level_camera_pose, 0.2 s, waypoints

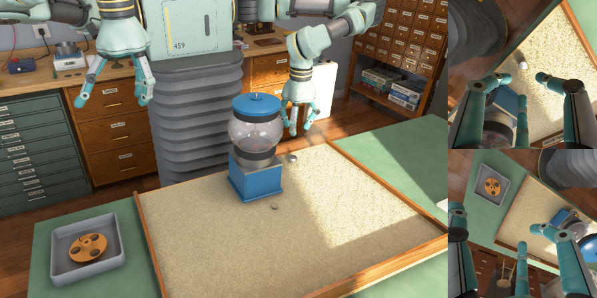R -185 257 595, 0 100 0, 92 0 39, 82, tips 0 -101 137, 20 12 146, -20 11 146. L 196 472 838, 0 100 1, 99 0 16, 46, tips 0 34 147, 25 -15 147, -25 -15 147. Base. Camera 1393, -2 55 84, 100 3 0
R454564399500600500592500539082t500500500i500500500m500500500 L549618460500600501599500516046t500500500i500500500m500500500 B500500500

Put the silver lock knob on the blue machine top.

R454564399501600500592499539083m500499499 L549634460499600500598501521019t500484495i484509493m516509493 B500499500
